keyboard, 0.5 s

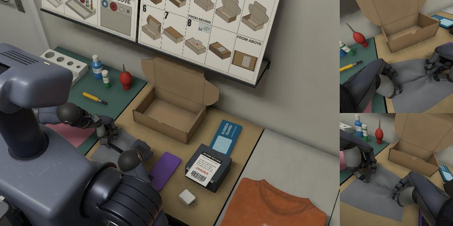R -158 1122 752, -31 93 18, 50 0 87, 0, tips 17 42 123, 18 56 124, 6 45 63, -10 43 56, -22 42 51. L -238 1115 823, 25 92 -29, -49 -14 -86, 16, tips 14 -25 124, 15 -69 126, 6 -44 74, -10 -40 66, -22 -39 59. Base. Camera 1135, -2 76 65, 100 2 0

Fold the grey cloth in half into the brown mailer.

L> d1 f6 w2 x1 index 1 0 0
